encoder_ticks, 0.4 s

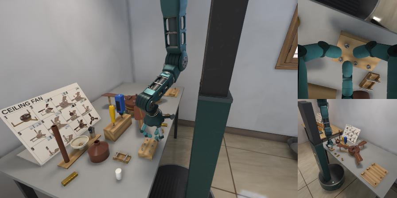R joints -70 -19 87 -8 -107 -11, 120 72 780, 0 0 -100, 15 99 0, 22, tips 0 -20 137, 17 10 136, -16 9 136. Torso joints 842. Base. Camera -65 596 1249, 34 -85 -41, -93 -36 -3
1251,1830,3039,1962,830,1921,22,0,-20,137,17,10,136,-16,9,136,842,0,0,2048

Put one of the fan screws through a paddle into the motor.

1251,1846,2990,1962,857,1924,22,0,-20,137,17,10,137,-16,9,136,842,0,0,2048
